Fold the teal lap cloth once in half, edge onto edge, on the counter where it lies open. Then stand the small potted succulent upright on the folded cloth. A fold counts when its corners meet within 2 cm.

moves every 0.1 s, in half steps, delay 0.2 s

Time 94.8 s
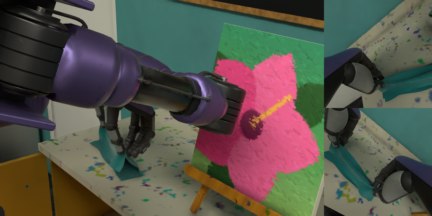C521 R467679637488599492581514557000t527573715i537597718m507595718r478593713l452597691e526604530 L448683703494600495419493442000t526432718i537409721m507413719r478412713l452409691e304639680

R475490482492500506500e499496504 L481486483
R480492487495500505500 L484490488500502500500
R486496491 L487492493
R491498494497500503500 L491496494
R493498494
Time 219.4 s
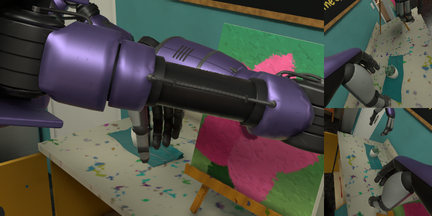C521 R488658591500600500515500599061t526538718i537625719m507625720r478626712l452630691e562585463 L456648716501600499407502537115t526489718i537348719m507348720r478347713l452343691e317618701

hold
hold
hold
hold
L498498500
hold
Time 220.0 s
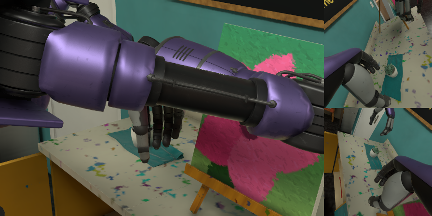C521 R488658591500600500515500599061t526538718i537625719m507625720r478626712l452630691e562585463 L456648716500600500407500537115t526489718i537348719m507348720r478347713l452343691e318617702

hold
hold
hold
hold
hold
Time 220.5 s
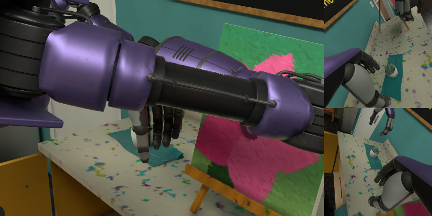C521 R488658591500600500515500599061t526538718i537625719m507625720r478626712l452630691e562585463 L456648716500600500407500537115t526489718i537348719m507348720r478347713l452343691e318617702

hold
hold
hold
hold
hold
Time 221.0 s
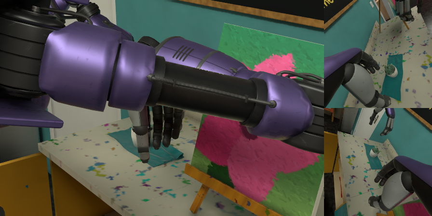C521 R488658591500600500515500599061t526538718i537625719m507625720r478626712l452630691e562585463 L456648716500600500407500537115t526489718i537348719m507348720r478347713l452343691e318617702

done
